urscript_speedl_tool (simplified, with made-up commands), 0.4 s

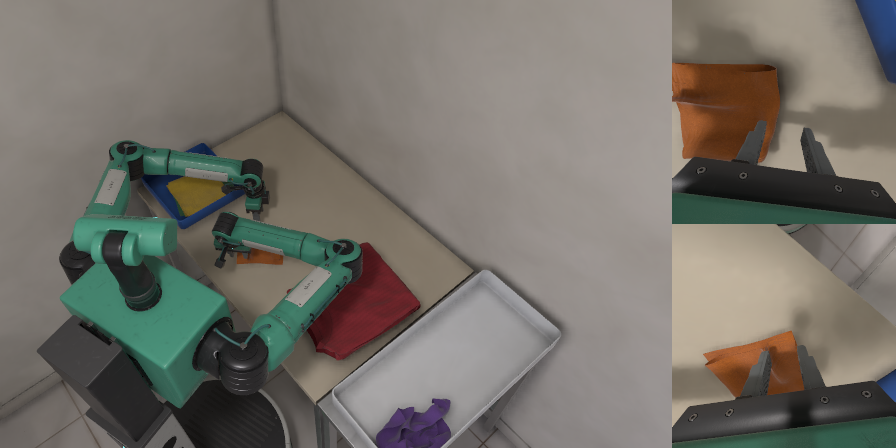R -319 1482 1031, 1 97 22, -99 -2 11, 34. L -268 1486 1197, 0 100 0, 9 0 100, 45. Base. Camera 1543, 0 79 61, 100 0 0

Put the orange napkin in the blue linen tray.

right: speedl(in_tool([0.003, -0.003, -0.024, 0.00, 0.00, 0.00]), a=5)
right: rq_move(176)
left: speedl(in_tool([0.000, 0.000, 0.000, 0.00, 0.00, 0.00]), a=5)
left: rq_move(150)
set_base([0.000, 0.000, 0.000])
